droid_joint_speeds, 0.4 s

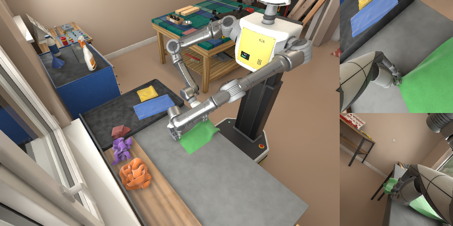R joints 56 51 -109 108 42 15 5, 441 -41 22, -1 47 -88, -1 88 47, 0, tips 16 37 134, 23 50 134, 6 51 136, -11 52 131. L joints 77 -1 -129 15 -33 58 110, 684 -38 20, -1 47 -88, -1 88 47, 0, tips 17 -43 135, 25 -56 136, 7 -55 135, -11 -52 132. Torso joints 791. Base. Camera 1138 607 1061, -37 -59 -72, -81 59 -7

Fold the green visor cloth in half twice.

[0.03, 0.02, 0.10, 0.15, 0.01, -0.27, 0.04, 1.00, 0.000, 0.000, 0.000, 0.000, 0.000, 0.000, 0.000, 0.000, 0.000, 0.000, 0.000, 0.000, 0.15, 0.29, 0.14, 0.56, -0.06, -0.25, 0.07, 1.00, 0.000, 0.000, 0.000, 0.000, 0.000, 0.000, 0.000, 0.000, 0.000, 0.000, 0.000, 0.000, 0.000, 0.000, 0.000, 0.000]
